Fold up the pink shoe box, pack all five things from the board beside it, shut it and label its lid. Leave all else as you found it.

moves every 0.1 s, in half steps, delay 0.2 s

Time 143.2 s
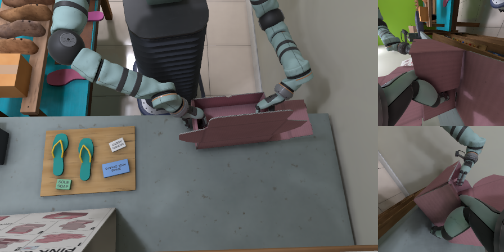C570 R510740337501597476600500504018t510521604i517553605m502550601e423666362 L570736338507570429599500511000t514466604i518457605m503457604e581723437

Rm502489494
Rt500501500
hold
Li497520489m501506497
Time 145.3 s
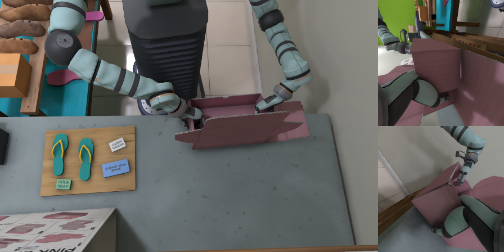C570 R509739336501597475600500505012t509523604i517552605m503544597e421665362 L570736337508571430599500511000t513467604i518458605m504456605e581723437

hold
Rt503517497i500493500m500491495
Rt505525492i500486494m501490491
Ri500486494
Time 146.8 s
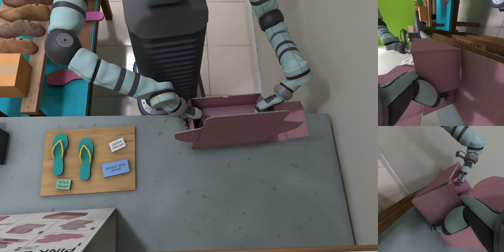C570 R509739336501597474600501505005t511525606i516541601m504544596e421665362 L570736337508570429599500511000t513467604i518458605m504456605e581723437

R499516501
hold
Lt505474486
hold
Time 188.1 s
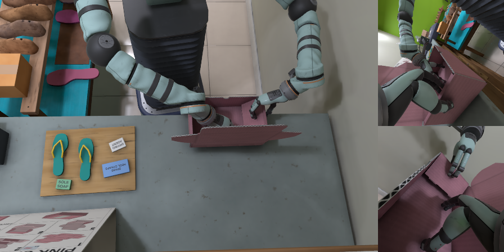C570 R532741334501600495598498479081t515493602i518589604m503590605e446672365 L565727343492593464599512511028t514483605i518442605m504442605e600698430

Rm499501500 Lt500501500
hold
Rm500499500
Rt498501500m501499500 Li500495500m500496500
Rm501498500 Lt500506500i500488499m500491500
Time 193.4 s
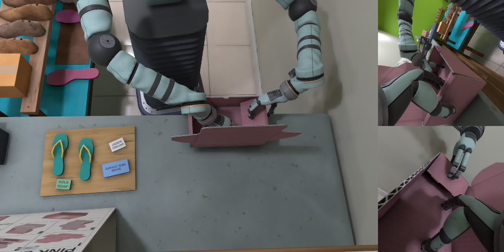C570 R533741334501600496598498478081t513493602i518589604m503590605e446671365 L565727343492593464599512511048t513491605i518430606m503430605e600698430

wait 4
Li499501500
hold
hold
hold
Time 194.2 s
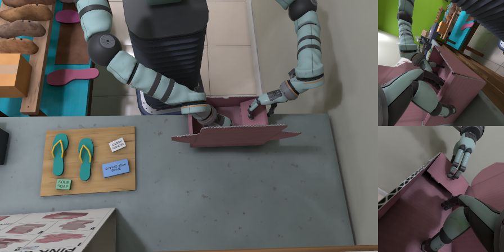C570 R533741334501600496598498478081t513493602i518589604m503590605e446671365 L565727343492593464599512511048t513491605i518430605m503430605e600698430

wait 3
Li501501500
L497500500
L494510500502498493500
L493522498504498486500
L500526497506498486500
L509524495511500488500
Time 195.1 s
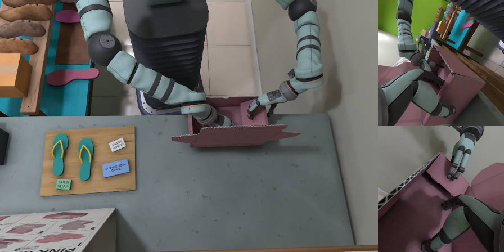C570 R533741334501600496598498478081t513493602i518589604m503590605e446671365 L565728343494593464599510512048t513491605i518431605m503430605e600698430

L515522492513500491500
L517520492510500494500
L510512496507500496500
Li499501501
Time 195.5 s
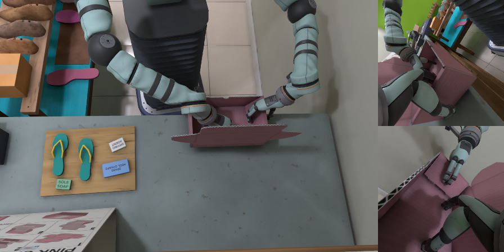C570 R533741334501600496598498478081t513493602i518589604m503590605e446671365 L568735342503596472599500512049t513491605i518430605m503430605e598697425

hold
hold
Li500502500
hold
hold
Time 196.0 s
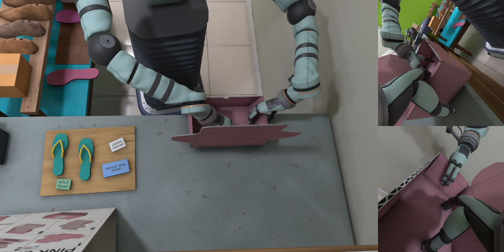C570 R533741334501600496598498478081t513493602i518589604m503590605e446671365 L569736342504597474599499512049t513491605i518430606m503430605e598697425

Li500502499m500501501
hold
hold
hold
Li500503500
hold
Lm500501499
hold
Lm500501499
Rt497502500
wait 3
Lt500499500i500500501m500500501
Lt502486500
Lt501482500
Lt502477497i500505499m500505499
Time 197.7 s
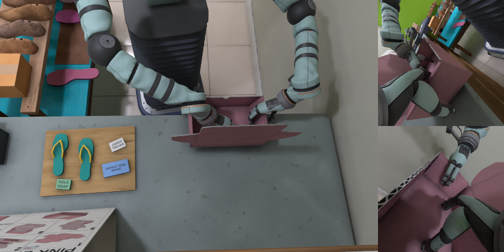C570 R533741334501600496598498478081t513493602i518589604m503590605e446671365 L569736342504597474599499513047t513489605i518429606m503429606e598697425

Lt503478495i500513499m500511499
Rm501493502 Lt503479494m500510500
Rt498502500 Lt503481494i500509500
Lt503479492
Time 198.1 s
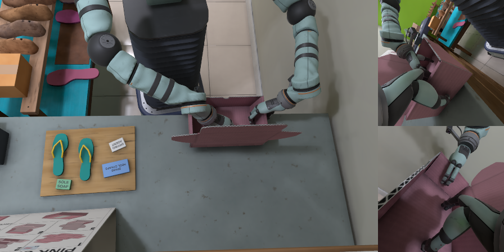C570 R533741334501600496598498478081t513493602i518589604m503590605e446671365 L569736342504597474599499513020t515468603i518435605m503434605e598697425

Rt498501500 Lt502478490
Lt502477490
Rm500494501 Lt501477489
Rt499501500 Lm500507498
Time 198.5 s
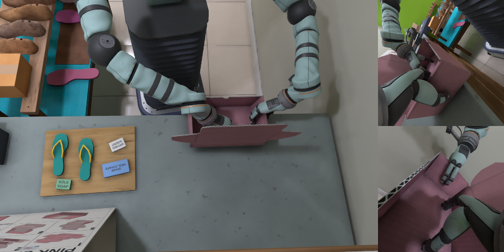C570 R533741334502600495598497478081t512493602i518589604m504589606e446671365 L569736342504597474599499512019t515465603i518433606m503433607e598697425

Lt502478489
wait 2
Rm500495501 L493502501t498508501i500513499m500513499
Rt500502501 L492502500t497516501i500515498m500515498
L492504500t497517501i499516498m500516498
L497504500t498513500i499514498m501514497
L501504501t500503500i499512498m501512497
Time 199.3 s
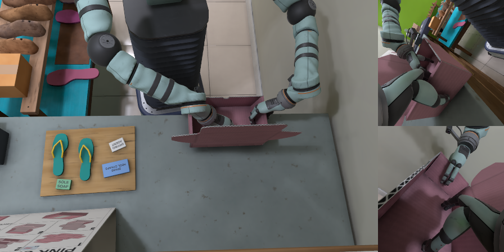C570 R533741334502600495598498479081t512494602i518589604m504589605e446671365 L567736341504597474599500512022t513474605i518439606m503439606e597697424

Rt500499500 L504506502t501497500
Lt501495500i500509497m500509497
Rm500496500
Lt500497500m500507497
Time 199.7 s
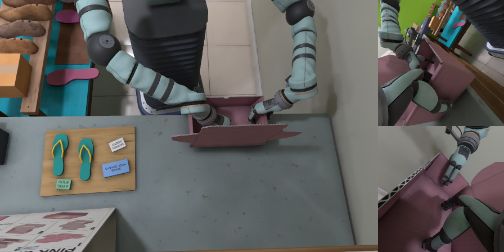C570 R532741334501600496598498479081t513495603i518589604m504589606e446671365 L566736341503596474599500512023t512481605i517445606m504445606e597698424

hold
Rt501499500m500497501 Lt501496499i500507498
Rm500498501 Lt501492500i500507500m500506500
Lt503479495i500513496m501513494
Lt504474491
Rm500499501 Lm501514493
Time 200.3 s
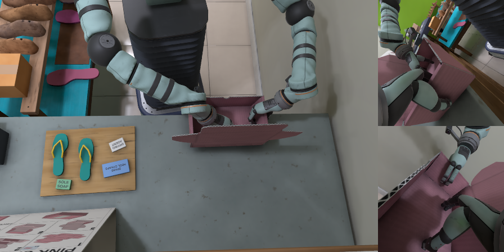C570 R532741334501600496598498479081t513495603i518589604m504588605e446671365 L566736341503596474599500512020t512478605i518445606m503445606e597698424

L504504502i499513495
Lt503477491
hold
Rm499501500
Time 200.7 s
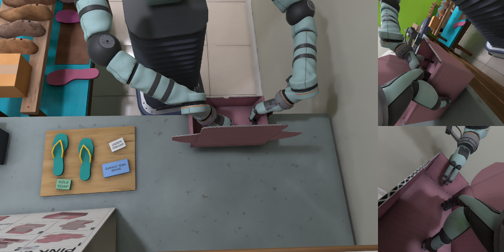C570 R533741334501600495598498479081t513494603i518589604m504588606e446671365 L567736341504596474599500512014t513474605i519447605m504447605e597697424

hold
Rm499502500
hold
hold
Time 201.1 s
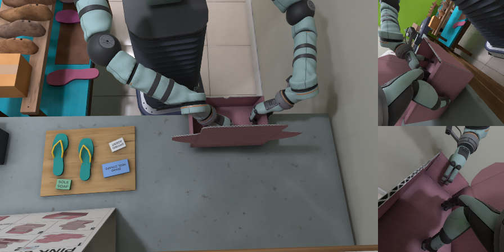C570 R533741334501600495598498479081t513494603i518589604m504588605e446671365 L567736341504596474599499512013t513473605i518448605m504448604e597697424

Rm499503500
hold
Lt502483494i499508497m500509496
Rt502499499m499504500 Lt501494498i500503499m500503499
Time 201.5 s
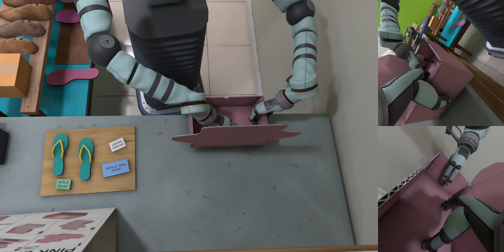C570 R533741334501600495598498479081t513494603i518589604m503588605e446671365 L567736341504596474599499512013t513473604i518448605m504448604e597697424

Lt500501500i500499500m500499500
Rt502499500 Lt500501500i500499500m500499500
Lt500501500i500498500m500498500
Rm500503500
hold
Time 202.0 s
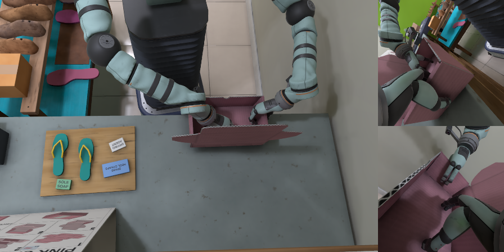C570 R532741334501600495598498479081t513494602i518589604m503589605e446671365 L567737341504597474599499512016t513475605i518447605m504446605e597698425

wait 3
L499498501
Li500501500m501501500
Rt502499500 L499498501
hold
hold
Rm500501500 L499498501m500501499
Lt502485498m499500501
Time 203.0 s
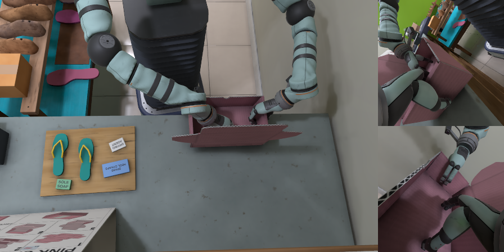C570 R533741334501600495598498479081t514494603i518589604m503590605e446671365 L567737342504597474599499513018t513476605i518445605m505445605e597698425

Lt503479494i499507500m499506500
Lt504477492i499512496m499512495
Lt504476490i499513496m500513494
hold
Rm500501500 Li500510497
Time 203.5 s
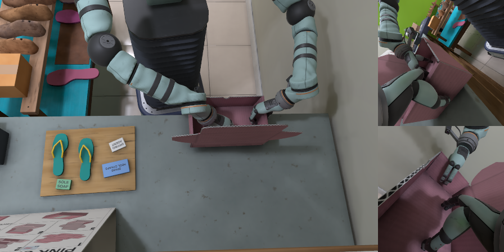C570 R533741334501600495598498479081t514494602i518589604m503590605e446671365 L568737342504597474599499513011t513471605i518448605m503447604e597698425

Li500508497
Lm500508496
Rt503500500
hold
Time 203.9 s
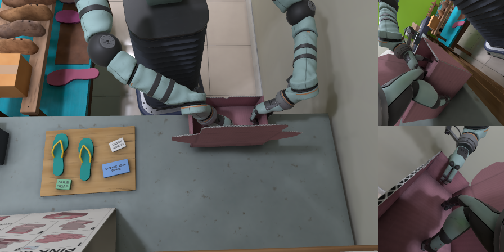C570 R533741334501600495598498479081t514493602i518589604m503590605e446671365 L568737342504597474599499513008t513470604i518450604m503449604e597698425

hold
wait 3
L493504501
L493514501
L493520501
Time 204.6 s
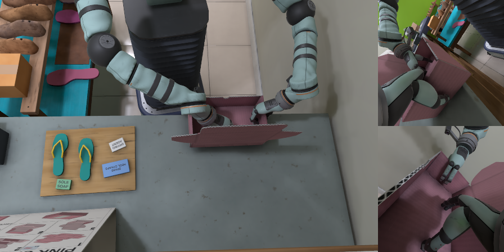C570 R532741334501600495598498479081t514493602i518589604m504589605e446671365 L568737342504597474599499513006t513469604i518451604m503450603e597698425

L492526500500500500500
L492526500
hold
hold
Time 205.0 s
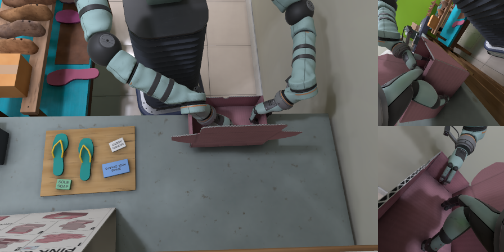C570 R532741334501600495598498479081t513493602i518589604m503590605e446672365 L568739342505596473599499513005t512470604i518452603m503451602e597699425

hold
Rm501501501 Lt500507500
Lt499511499
Rm502501501 Lt500512499
Lt500508498
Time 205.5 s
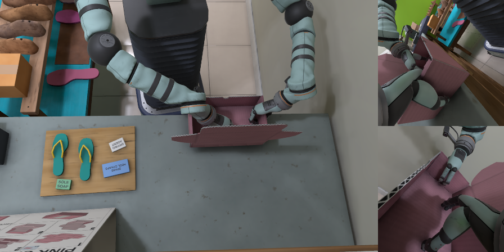C570 R532741334501600495598498479081t513493602i518589604m503590605e446672365 L567740342504596474599499513008t511474604i518454603m503453601e597699425

Lt501502500
Lt501494501m500501500
hold
hold
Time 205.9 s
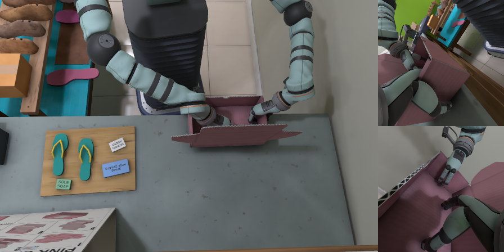C570 R532741334501600495598498479081t514494602i518589604m504591606e446672365 L566740342504597474599499513014t512482603i518456602m503456600e596699425

Lt500495500
Rm500499500 Lt501493500
Lt501490500
Lt501489499
Rm500499500 Lt501488498
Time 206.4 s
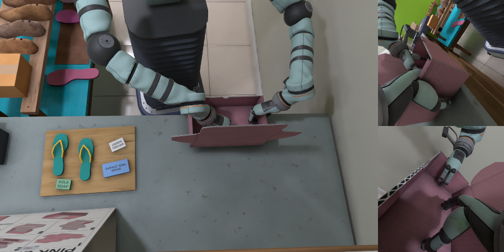C570 R532741334501600495598498479081t514494602i518589604m504590605e446672365 L566740342505597474599499513007t512476605i518456602m503455601e596699425

Lt501488496
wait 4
L503504497499502501500t499500500i500501500m500501500
Rm501499500 L505496493500504503500t500500501i500501500m500501500
L506492492501504501500t500501500i500499500m500499500
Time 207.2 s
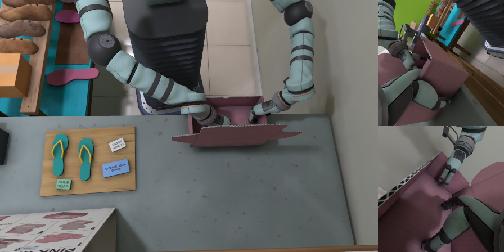C570 R532741334501600495598498479081t514493602i518589604m503590605e446672365 L567740342505597475599498513007t512474605i518455602m503455601e596699425

L506484492501504501500t500501500i500498500m500498500
L503464495501504501500t500502499m500498499
L500442494501502501500t500503500i500498500m500498500
Rt501500500m501498501 L499420496504500502500t500508499i500489501m500490501
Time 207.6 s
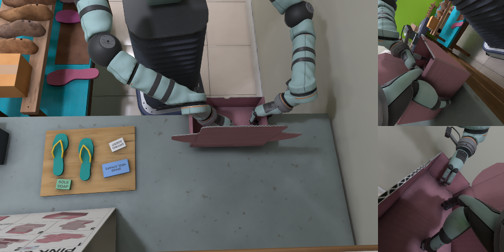C570 R533741333501600496598498479081t515493602i518589604m504590605e446671365 L568738340504597476600499510011t512476605i518452603m503452602e596696422

L499408496507494502500t501513500i500479502m500482503
L503426500510478505500t501511500i500483502
L508452506509462508500i500491501
L511468512509454510500t500502500
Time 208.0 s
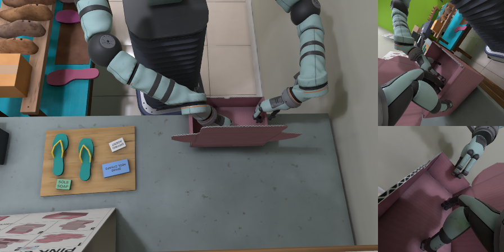C570 R533741334501600495598498479081t515493602i518589604m504590605e446671365 L568723339503598479599499511028t512483605i518442604m503442603e598689420

Rm500498501 L513476515511448512500
Rt501500500 L515480514509446513500
L516480512509448513500
Rt501500500 L516480509508448515500i500499500
